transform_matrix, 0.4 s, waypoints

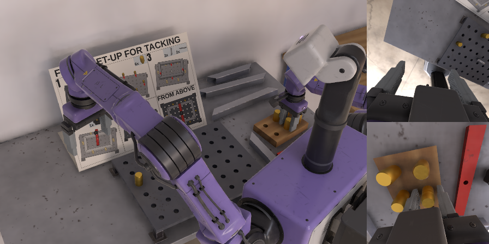R 379 -475 48, 0 0 -100, -99 13 0, 38. L 518 275 376, 0 0 -100, 0 -100 0, 94. Base. Camera -244 767 1226, 50 -55 -66, -72 -69 3
right matrix: -0.130 -0.991 -0.002 0.379 -0.991 0.130 -0.002 -0.475 0.002 0.002 -1.000 0.048; gripper: 0.038
left matrix: 1.000 -0.001 0.002 0.518 -0.001 -1.000 0.001 0.275 0.002 -0.001 -1.000 0.376; gripper: 0.094
base: 0.000 0.000 0.000

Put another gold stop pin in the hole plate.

right matrix: -0.130 -0.991 0.000 0.379 -0.991 0.130 -0.003 -0.475 0.003 0.000 -1.000 0.043; gripper: 0.000
left matrix: 1.000 0.000 0.001 0.518 0.000 -1.000 0.000 0.275 0.001 0.000 -1.000 0.376
